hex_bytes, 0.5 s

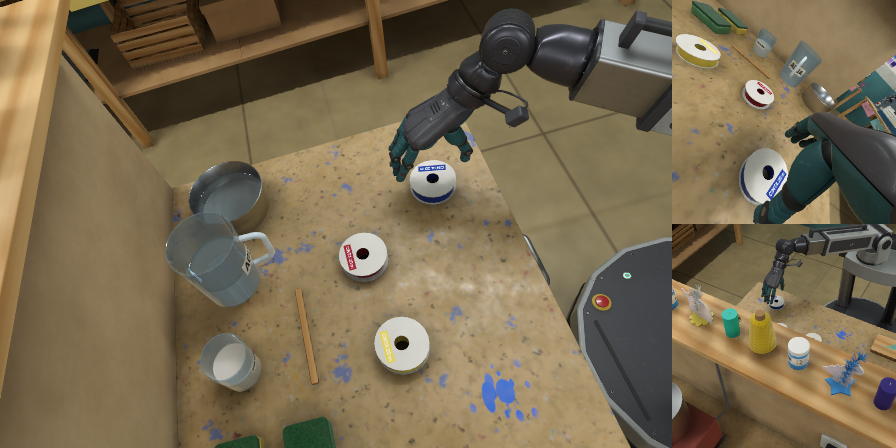R 42 646 498, 0 100 0, -98 0 -21, 93, tips 15 -10 122, 21 103 119, 4 105 123, -13 106 120, -29 102 98. Camera 712, -16 84 52, 98 18 0

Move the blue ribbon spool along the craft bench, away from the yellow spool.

8107F29E5800800800000800800800800800800800800800800800800800800800
